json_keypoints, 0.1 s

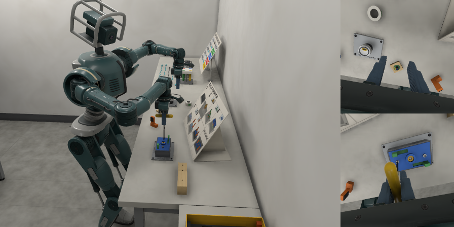R 396 -64 153, 0 0 -100, 23 -97 0, 13. L 344 379 178, 0 0 -100, 25 -97 0, 42. Base. Camera 793 -1294 851, -25 86 -45, 96 29 2
{"right": {"points": [396.0, -64.2, 272.9, 391.8, -48.3, 152.9, 399.5, -80.4, 152.9]}, "left": {"points": [344.9, 379.2, 298.4, 352.2, 349.2, 178.3, 336.6, 409.4, 178.4]}, "base": [0.0, 0.0, 0.000]}

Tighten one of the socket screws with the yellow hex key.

{"right": {"points": [395.9, -64.1, 271.4, 393.2, -54.2, 151.4, 397.9, -74.0, 151.4]}, "left": {"points": [345.0, 379.1, 298.3, 352.2, 349.1, 178.2, 336.7, 409.2, 178.3]}, "base": [0.1, -0.1, 0.000]}
